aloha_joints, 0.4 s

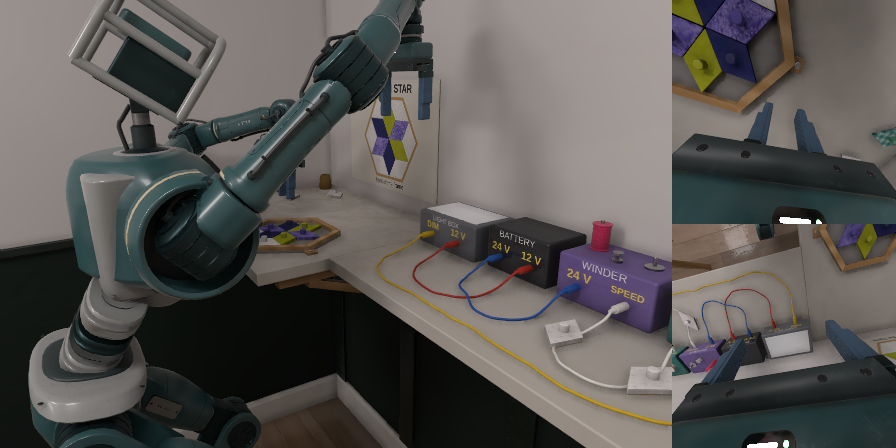R joints 134 12 -103 49 -54 115 -139, 488 -110 298, 0 0 -100, 0 100 0, 110. L joints 106 61 -87 109 -75 106 -123, 402 284 75, -4 1 -100, -12 99 2, 32. Torso joints 244. Base. Camera -94 -894 373, 46 84 -29, 87 -49 -3
[1.858, 1.070, -1.518, 1.911, -1.309, 1.848, -2.143, 0.29, 2.334, 0.201, -1.796, 0.857, -0.946, 2.007, -2.430, 1.00, 0.244, 0.000, 0.000, 0.000]

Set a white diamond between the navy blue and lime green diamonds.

[1.858, 1.034, -1.575, 1.659, -1.464, 1.776, -2.316, 0.29, 2.335, 0.200, -1.796, 0.855, -0.946, 2.008, -2.431, 1.00, 0.244, 0.000, 0.000, 0.000]
